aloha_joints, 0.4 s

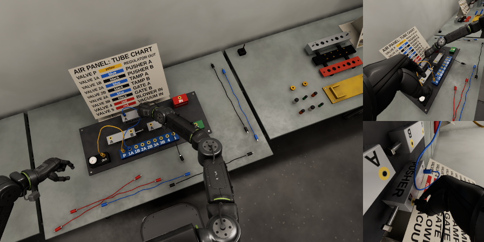R joints 62 20 -83 48 108 -15 -95, 718 -96 85, 70 -7 -71, 17 98 7, 3, tips 11 29 104, 13 50 106, 6 38 53, -8 36 47, -18 35 43. L joints 75 76 -58 117 112 -67 13, 433 219 379, -24 -35 -91, -82 57 0, 14, tips 12 -21 105, 13 -58 105, 5 -37 62, -8 -34 55, -18 -33 50. Torso joints 848. Base. Camera 186 -123 1220, 33 -11 -94, -34 -94 -1
[1.313, 1.326, -1.019, 2.041, 1.953, -1.164, 0.231, 0.17, 0.012, -0.021, 0.105, 0.013, -0.058, 0.105, 0.005, -0.037, 0.062, -0.008, -0.034, 0.055, -0.018, -0.033, 0.050, 1.079, 0.354, -1.446, 0.833, 1.878, -0.262, -1.659, 0.03, 0.011, 0.029, 0.104, 0.013, 0.050, 0.106, 0.006, 0.038, 0.053, -0.008, 0.036, 0.047, -0.018, 0.035, 0.043, 0.848, 0.000, 0.000, 0.000]

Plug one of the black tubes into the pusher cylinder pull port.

[1.314, 1.325, -1.019, 2.040, 1.952, -1.165, 0.231, 0.17, 0.012, -0.020, 0.105, 0.012, -0.058, 0.105, 0.005, -0.036, 0.062, -0.008, -0.034, 0.056, -0.018, -0.033, 0.050, 1.081, 0.350, -1.452, 0.830, 1.875, -0.260, -1.652, 0.00, 0.014, 0.041, 0.100, 0.015, 0.036, 0.101, 0.006, 0.038, 0.053, -0.008, 0.036, 0.047, -0.018, 0.035, 0.043, 0.848, 0.000, 0.000, 0.000]
